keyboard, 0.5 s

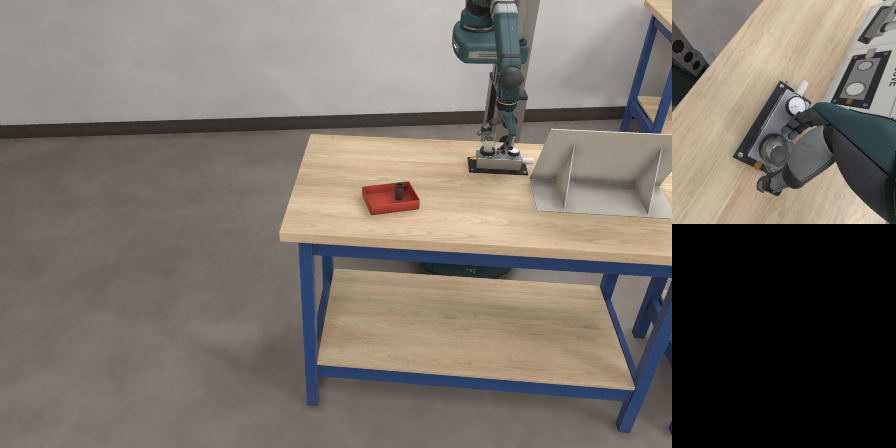R 520 1000 1901, -57 80 18, 76 60 -24, 75, tips 16 2 125, 21 92 125, 4 92 125. Base. Camera 1960, 0 58 82, 100 1 0

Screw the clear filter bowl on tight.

> a1 w3 q52
